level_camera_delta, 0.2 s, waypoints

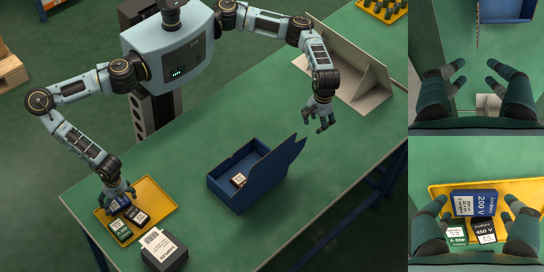R -332 1661 972, 0 100 0, 80 0 60, 97, tips 19 -57 131, 19 56 131, -19 57 131, -19 -57 132. L 372 1438 1147, 0 100 0, -66 0 76, 36, tips 19 26 131, 19 -26 131, -19 -26 131, -19 26 131. Base. Camera 2500, -1 80 61, 100 1 0

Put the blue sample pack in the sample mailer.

R500514500500500500501t500500500i500501500m500501500r500500500 L500500500500500500499t500500500i500500500m500500501r500500500 B500500500
